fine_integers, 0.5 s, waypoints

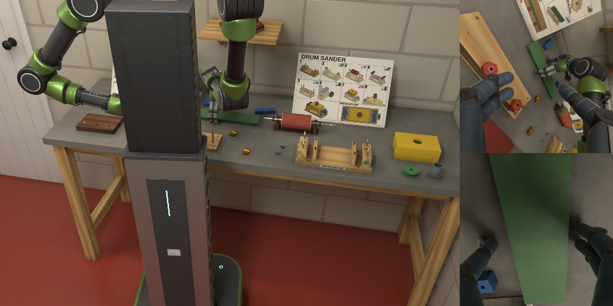R 543 -95 20, 0 0 -100, -99 16 0, 104, tips 0 -62 145, 12 60 147, -12 60 146. L 277 65 233, 77 -20 -60, 42 -56 72, 60, tips 0 39 145, 12 -38 147, -12 -38 147. Base. Camera -1235 -276 1102, 80 6 -59, 6 -100 -1
54349,-9505,1992,20313,-23951,6,10442,0,-6152,14513,1152,6012,14662,-1151,5988,14639,27728,6494,23278,21723,10105,9250,5971,0,3882,14535,1151,-3823,14698,-1151,-3775,14650,0,0,0

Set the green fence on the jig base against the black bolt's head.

54345,-9501,1994,20320,-23957,17,6940,0,-4153,14525,1152,4196,14662,-1151,4004,14641,27726,6504,23279,21725,10105,9250,6001,0,3922,14592,1151,-3811,14706,-1152,-3787,14710,7,7,-3
